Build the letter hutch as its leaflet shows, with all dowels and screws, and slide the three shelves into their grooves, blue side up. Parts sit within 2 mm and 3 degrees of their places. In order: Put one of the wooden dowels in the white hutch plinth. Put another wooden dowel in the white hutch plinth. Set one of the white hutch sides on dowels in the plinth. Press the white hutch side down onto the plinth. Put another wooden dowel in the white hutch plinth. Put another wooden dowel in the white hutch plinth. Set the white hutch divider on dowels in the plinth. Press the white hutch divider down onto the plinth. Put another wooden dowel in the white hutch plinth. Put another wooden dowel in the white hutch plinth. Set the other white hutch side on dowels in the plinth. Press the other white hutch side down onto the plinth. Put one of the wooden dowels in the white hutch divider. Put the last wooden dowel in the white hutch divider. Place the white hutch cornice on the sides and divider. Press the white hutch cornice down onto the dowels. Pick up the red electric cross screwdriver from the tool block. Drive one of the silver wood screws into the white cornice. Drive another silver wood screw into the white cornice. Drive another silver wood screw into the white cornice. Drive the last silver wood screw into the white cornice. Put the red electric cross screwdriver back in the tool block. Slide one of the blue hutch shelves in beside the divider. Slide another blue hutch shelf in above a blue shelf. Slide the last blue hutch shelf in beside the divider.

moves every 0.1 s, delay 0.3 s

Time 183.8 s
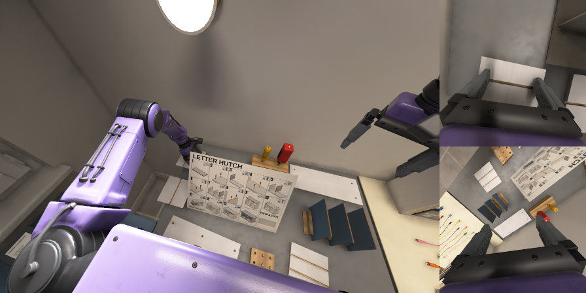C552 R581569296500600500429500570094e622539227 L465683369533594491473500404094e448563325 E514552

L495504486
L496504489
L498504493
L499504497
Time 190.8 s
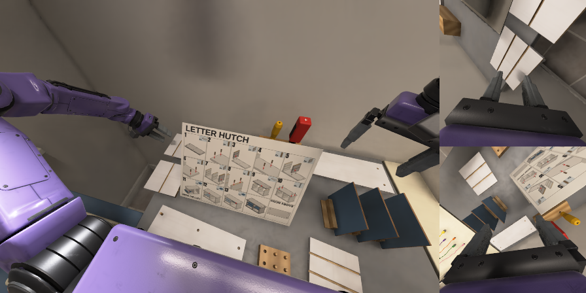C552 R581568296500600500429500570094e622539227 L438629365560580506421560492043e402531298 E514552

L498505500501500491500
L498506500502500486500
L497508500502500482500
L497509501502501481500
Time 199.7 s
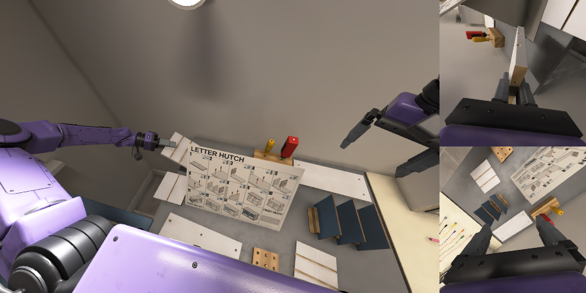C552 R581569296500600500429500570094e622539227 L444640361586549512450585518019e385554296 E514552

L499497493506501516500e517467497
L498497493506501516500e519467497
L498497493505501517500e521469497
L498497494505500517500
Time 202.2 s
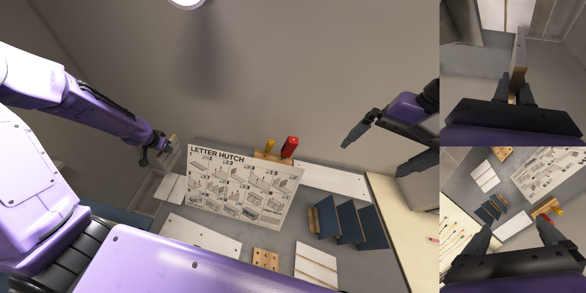C552 R581568296500600500429500570094e622538227 L441635351514593535406501534019e427512289 E514552

B465500500
B454500501
L499497495 B445500501
B438500501
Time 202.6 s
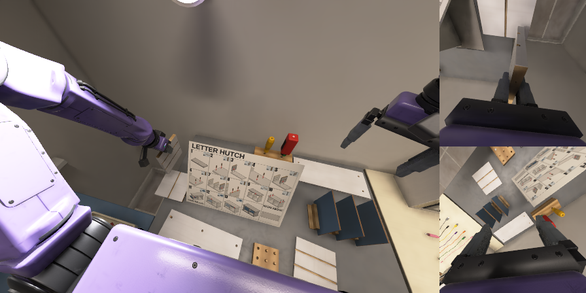C552 R581569295500600500429500570094e622538225 L440635350514593534406501534019e427512287 E514552

B435500500
R500500499 B434500500
B435500500
B438500500
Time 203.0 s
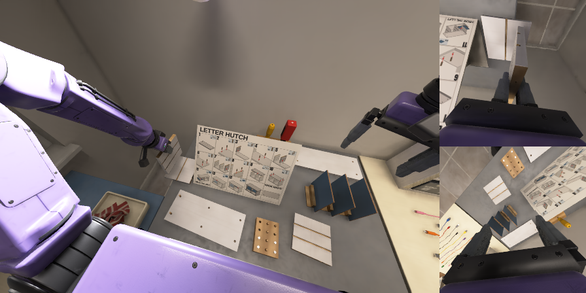C552 R581568296500600500429500570094e622538227 L441635351514593535406501534019e427512289 E514552

B445500500
L500500501500500501500 B453500500
B463500500
B475500500
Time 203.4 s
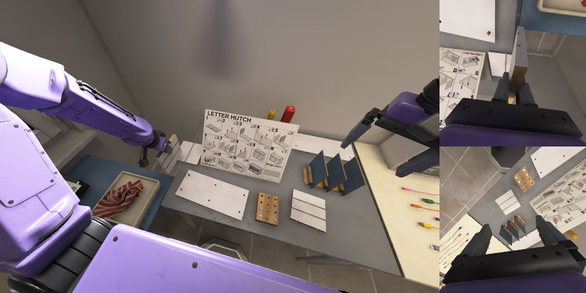C552 R581568296500600500429500570094e623539230 L441635351514593535406501534019e428512292 E514552

B488500500
L501501503
hold
hold
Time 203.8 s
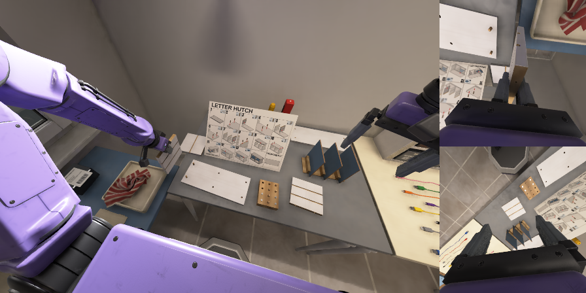C552 R581568296500600501429500570094e622539228 L441634351513593535406500534019e428512290 E514552

hold
hold
L502499498
L505500498
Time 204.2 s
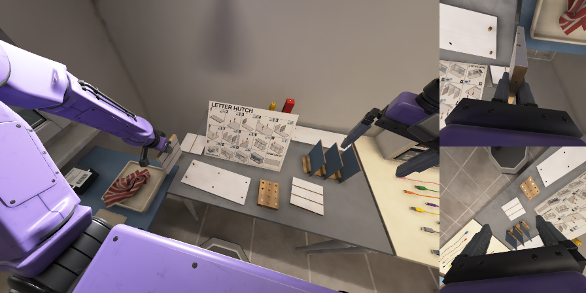C552 R581569296500600500429500570094e622538226 L441635351513593535406500534019e428512288 E514552

L511500497
L516500495
L519499493500501500500
L521499491
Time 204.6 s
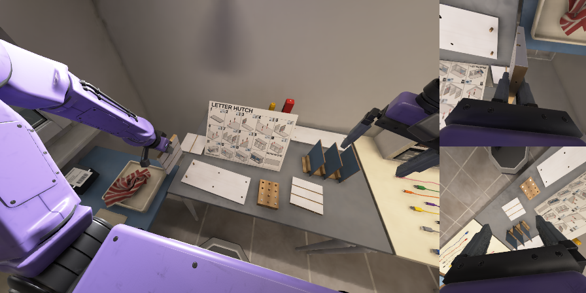C552 R581568296500600500429500570094e622538227 L442635350513593535406500534019e429512289 E514552

L522499491
L522500491500501499500
L522500492
L520502492
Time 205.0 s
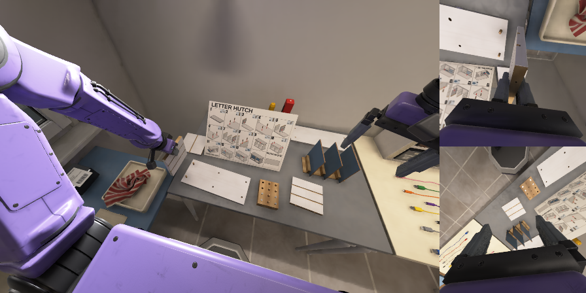C552 R581568296500600500429500570094e622538227 L449635348513593535406500535019e433511289 E514552

L517505493
L515508495
L510508497
L506506499
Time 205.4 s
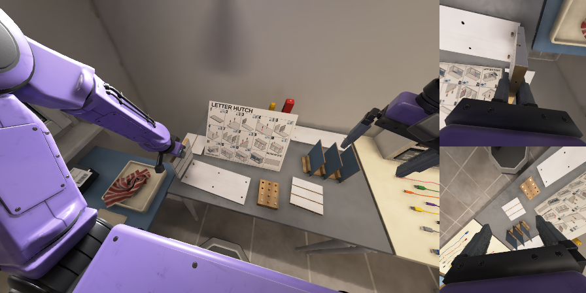C552 R581568296500600500429500570094e622538227 L457636344514593535407501536019e438511288 E514552

hold
hold
L500499499
hold
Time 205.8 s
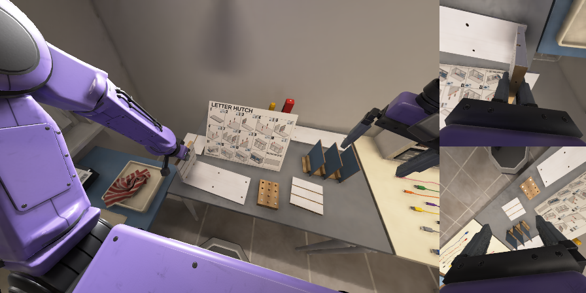C552 R581568296500600500429500570094e622538226 L460638344514593534407501536019e439512291 E514552

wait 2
L500501500
L499503501
L499504501
L499504502
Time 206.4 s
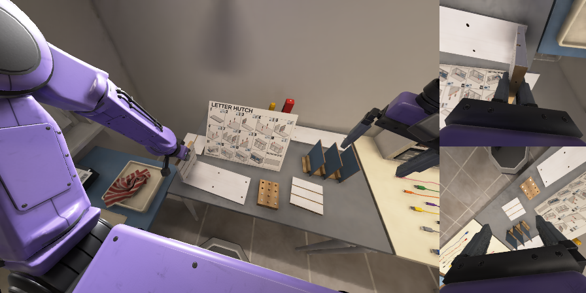C552 R581568296500600500429500570094e622538227 L460638344514593534407501536019e439512291 E514552

hold
L500501500
hold
hold
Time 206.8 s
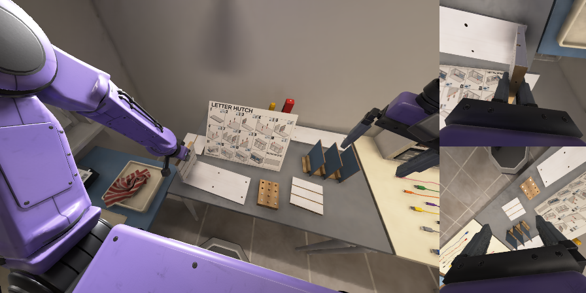C552 R581568296500600500429500570094e622539226 L460640344514593534407501536019e439513293 E514552

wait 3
L500500500
L500501500
L500502499
L500502499
L500502500
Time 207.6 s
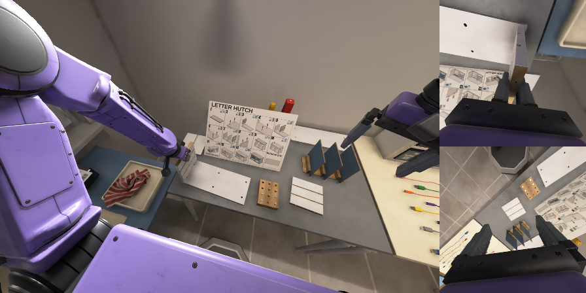C552 R581568296500600500429500570094e622538227 L460640344514593534407501536019e439513293 E514552

L500503500
L500503500
L500504500
L500505500
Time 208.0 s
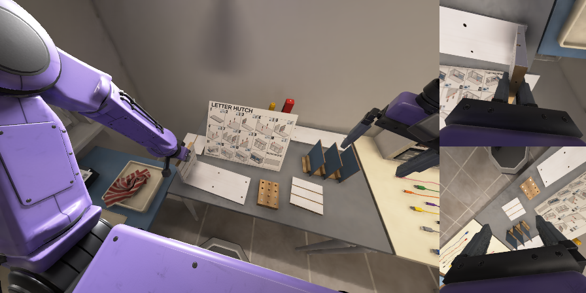C552 R581568296500600500429500570094e622539227 L460641344514593535407501536019e438514294 E514552

L500506500
L500500501500500500500
hold
hold
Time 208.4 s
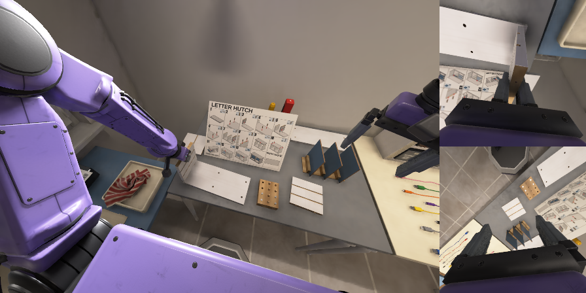C552 R581568296500600500429500570094e622539227 L460641345514593535407500536019e438514295 E514552

L500499500
hold
hold
hold
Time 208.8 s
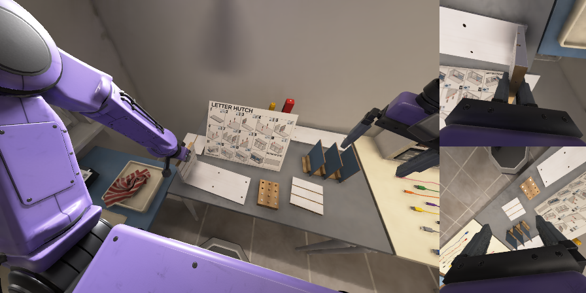C552 R581568296500600500429500570094e622538226 L460641344514593535407500536019e438514294 E514552

L500500499
L499501499
hold
L499502499
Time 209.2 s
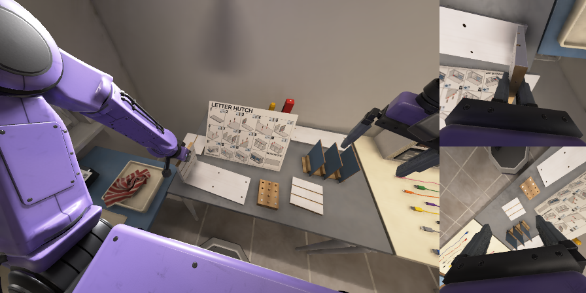C552 R581568296500600500429500570094e622538226 L460641344514593535407500536019e439514294 E514552

hold
L500503499
L500504499
hold
L500505500
L500506500
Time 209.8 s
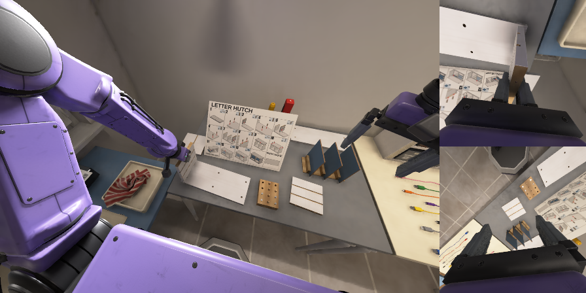C552 R581568296500600500429500570094e622539227 L460642344514593535407500536019e438514294 E514552

hold
L500507500
L499507500
L499508500
hold
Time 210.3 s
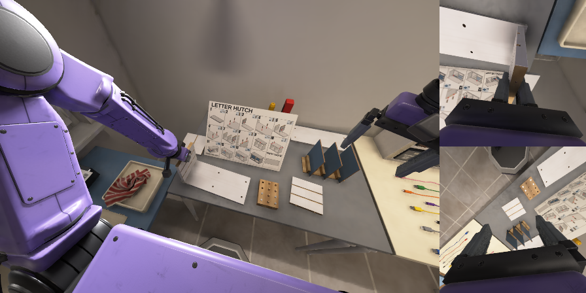C552 R581568296500600500429500570094e622539227 L460642345514593535407500536019e438514295 E514552

L499509500
L499510500
hold
L499511500
hold
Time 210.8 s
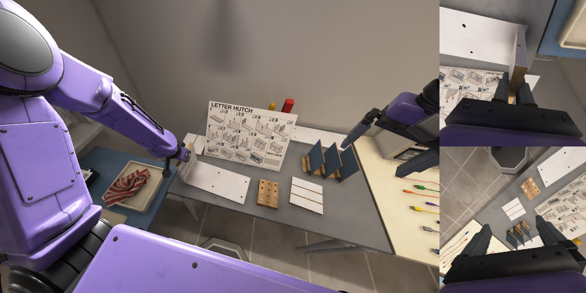C552 R581568296500600500429500570094e622539227 L460642345514592535407500536019e437515295 E514552

L499512500
L499512500
L499513500
L499514500
L499501501
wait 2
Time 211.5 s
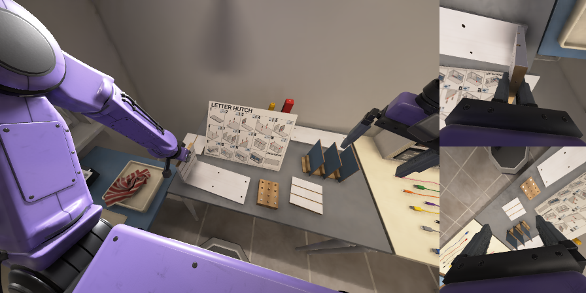C552 R581569296500600501429500570094e622539228 L460643345514592535407500536019e437515297 E514552

hold
hold
hold
hold
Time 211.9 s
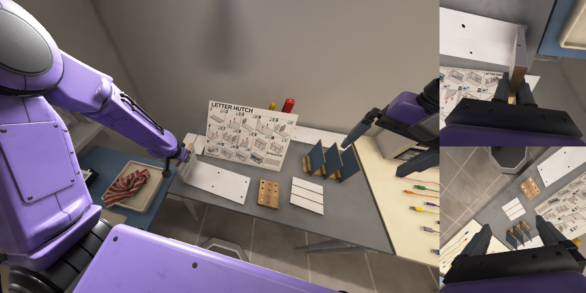C552 R581568296500600500429500570094e622538226 L460642344514593535407500536019e438515295 E514552

hold
L500500499
L500501499
L500502499
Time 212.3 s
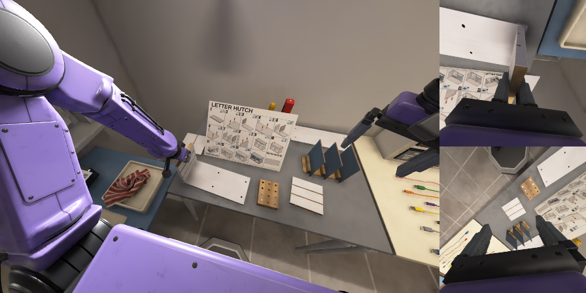C552 R581568296500600500429500570094e622538227 L460643344514593535407500536019e438515295 E514552

hold
L500503499
L500504500
L500505500
L500506500
L500507499
hold
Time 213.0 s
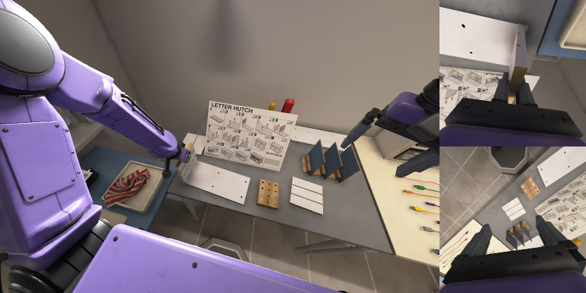C552 R581568296500600500429500570094e622539227 L460643345514593535407500536019e437515295 E514552

L500508499
L500509500
hold
hold
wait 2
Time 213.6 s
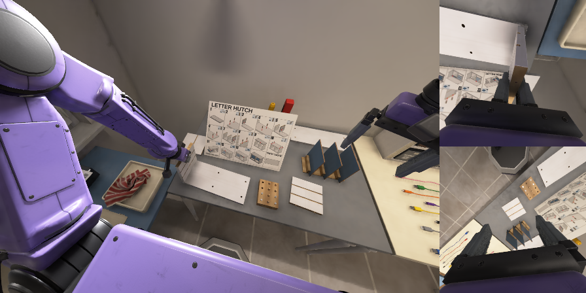C552 R581568296500600501429500570094e622539227 L460643345514592536407500536019e437515296 E514552

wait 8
L500511500
L500512500
hold
hold
L500513500
hold
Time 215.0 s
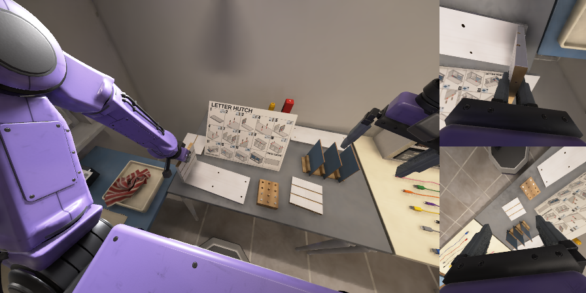C552 R581568296500600501429500570094e622539228 L460643345514592536407500536019e437515297 E514552

hold
hold
hold
hold
hold
L500512500
hold
L500513500
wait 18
L500513501498500500500
hold
L500513501497500500500
L500514501
hold
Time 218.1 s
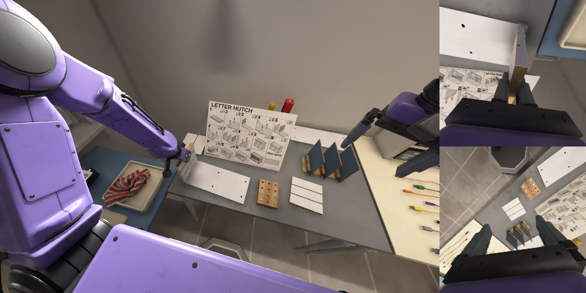C552 R581568296500600501429500570094e622539228 L460643345514592536407500536019e437515297 E514552

L501514501497500501500
hold
hold
L500514501498500500500
hold
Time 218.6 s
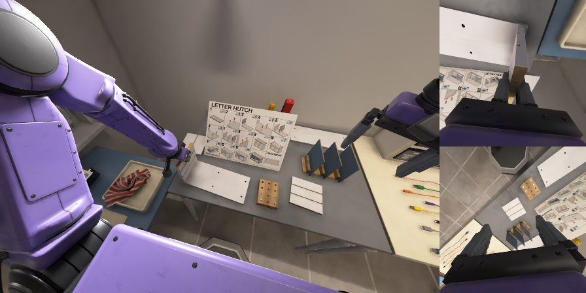C552 R581568296500600501429500570094e622539228 L460643346514593535407500536019e438515297 E514552

hold
L500514500499500500500
hold
L499513499500500499500
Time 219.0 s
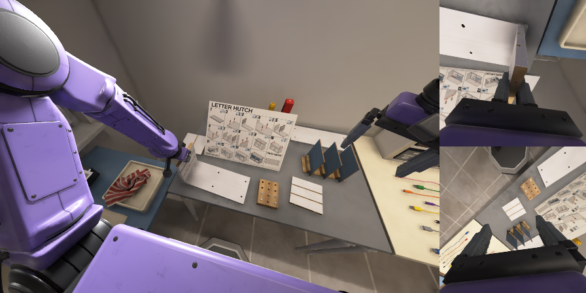C552 R581568296500600501429500570094e622539228 L460643346514593535407500536019e438515297 E514552

hold
hold
hold
hold
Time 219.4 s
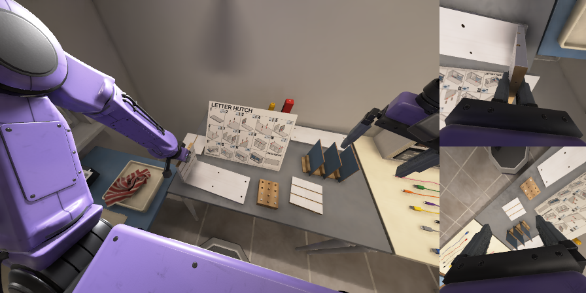C552 R581568296500600501429500570094e622539228 L460643345514592536407500536019e436515297 E514552

L500514499
L501514500499500500500
L500513501498500500500
hold
L500513501497500500500
L500514501
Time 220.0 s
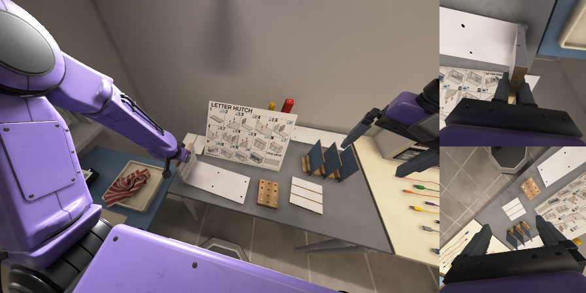C552 R581568296500600501429500570094e622539228 L460643345514592536407500536019e437515297 E514552

hold
hold
L500514500498500500500
hold
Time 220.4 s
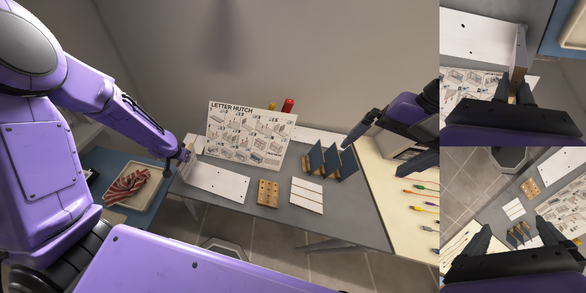C552 R581568296500600501429500570094e622539228 L460643346514592535407500536019e437516297 E514552

hold
L500514500499500500500
hold
L500513500
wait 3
L500514500
hold
hold
L500515500
hold
L500516500
L500517500
hold
hold
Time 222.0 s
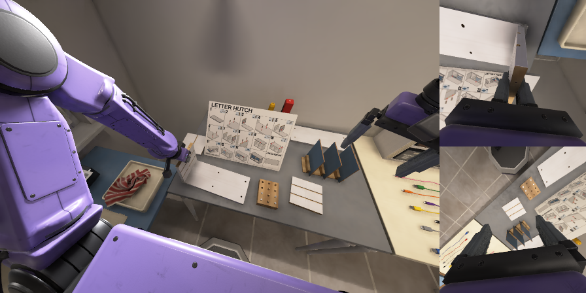C552 R581568296500600501429500570094e622539228 L460643346514592536407500536019e437516297 E514552

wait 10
L500516500
L500515500
L500513500
R499501504 L500512500
L500511500
L500509500
L500508500
L500506500
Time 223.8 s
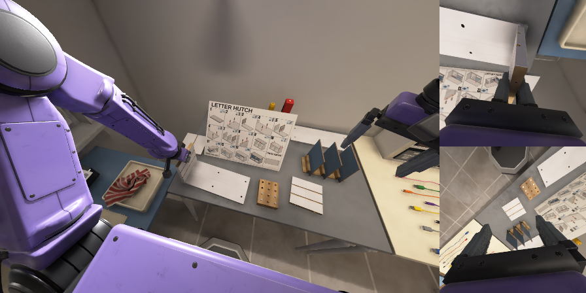C552 R581568296500600501429500570094e622539228 L460643345514592536407500536019e437516297 E514552

hold
hold
hold
hold
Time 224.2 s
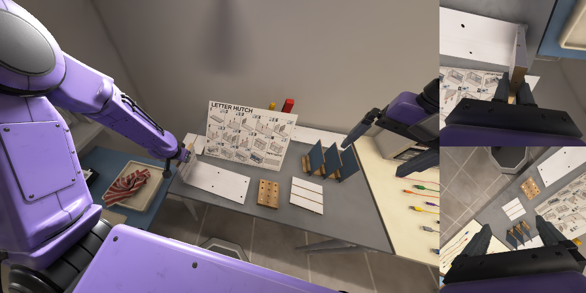C552 R581568296500600500429500570094e622538227 L460643345514592536407500536019e437515296 E514552

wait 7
L500507500498500500500
hold
hold
hold
hold
hold
L500508501
hold
hold
hold
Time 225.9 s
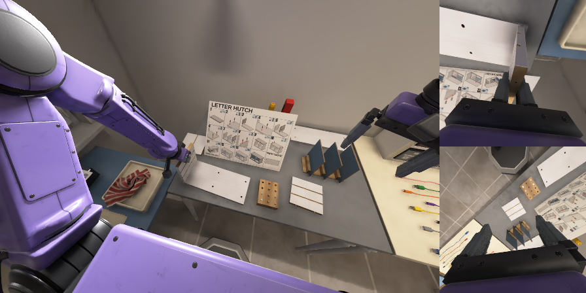C552 R581568296500600500429500570094e622539227 L460643345514592535407500536019e437515297 E514552

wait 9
L500509501
hold
L500510501
L500511501
hold
L500512500
hold
hold
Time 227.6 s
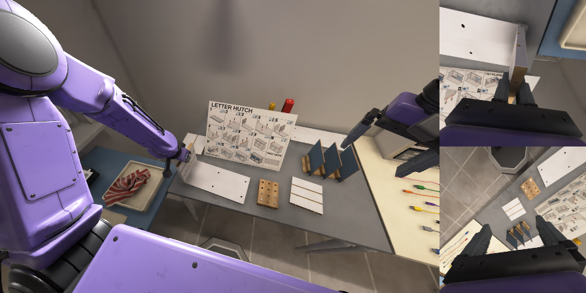C552 R581568296500600501429500570094e622539228 L460643345514592535407500536019e437516297 E514552

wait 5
L499512501498500499500
hold
hold
L499513501498500499500
hold
hold
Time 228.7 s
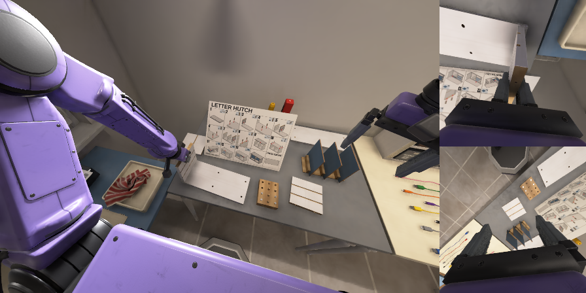C552 R581568296500600501429500570094e622539228 L460643345514593535407501536019e436516297 E514552

L497513501498500498500
hold
hold
hold
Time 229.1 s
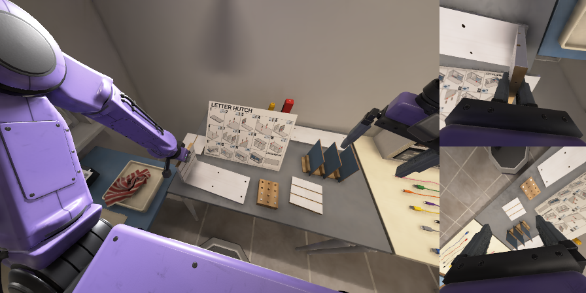C552 R581568296500600501429500570094e622539228 L459643346515593535407501536019e436516298 E514552

hold
L499513501499500500500
hold
hold
L498513501499500500500
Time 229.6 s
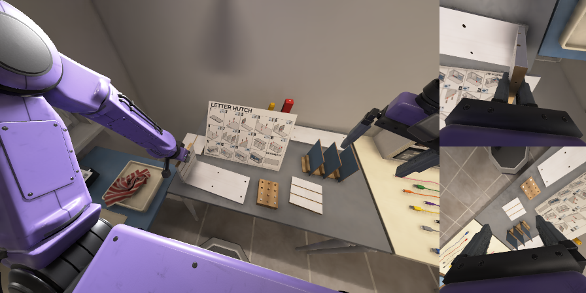C552 R581569296500600501429500570094e621539228 L459643345515592535407502536019e435516298 E514552

hold
L499512501499500501500
hold
L500513500499500501500
